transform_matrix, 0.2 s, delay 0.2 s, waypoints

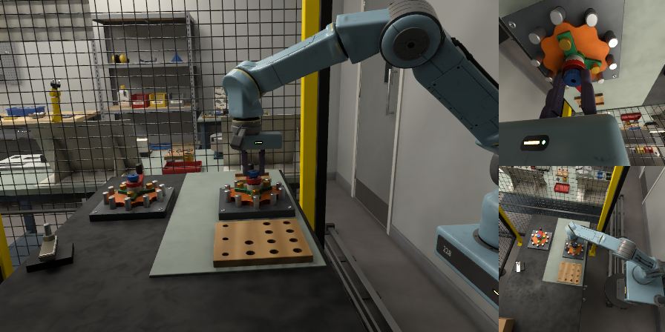R 648 -102 85, 0 0 -100, 100 -4 0, 25. Base. Camera 683 694 318, -5 -96 -27, -100 6 -3
matrix: 0.040 0.999 -0.001 0.648 0.999 -0.040 0.000 -0.102 0.000 -0.001 -1.000 0.085; gripper: 0.025
base: 0.000 0.000 0.000

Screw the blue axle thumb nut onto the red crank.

matrix: 0.201 0.980 -0.001 0.648 0.980 -0.201 0.000 -0.104 0.000 -0.001 -1.000 0.085; gripper: 0.000
